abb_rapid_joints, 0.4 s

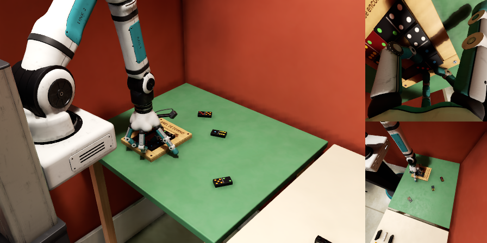R joints -9 39 131 2 10 -167, 417 60 777, -1 0 -100, -100 10 1, 35, tips 0 -26 132, 109 -35 133, 14 21 132, -14 20 132, -111 -37 131. Torso joints 705. Base. Camera -300 -720 1535, 64 55 -53, 63 -77 -3
MoveAbsJ [-9.2,39.4,130.7,1.7,10.2,-166.9], vmax, fine, tool0;
g_MoveTo 34.7;
Set_thumb [0.0,-25.7,131.6];
Set_index [108.8,-35.0,133.0];
Set_middle [14.5,20.9,131.7];
Set_ring [-14.3,20.4,131.9];
Set_little [-110.6,-36.9,131.0];
Set_torso [705.0];
Set_base [0.0,0.0,0.0];

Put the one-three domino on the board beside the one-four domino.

MoveAbsJ [-9.1,38.6,131.0,1.7,10.7,-167.0], vmax, fine, tool0;
g_MoveTo 35.9;
Set_thumb [0.0,-26.7,132.4];
Set_index [109.8,-35.0,132.0];
Set_middle [14.8,21.2,131.9];
Set_ring [-14.6,20.8,132.0];
Set_little [-111.6,-36.9,131.0];
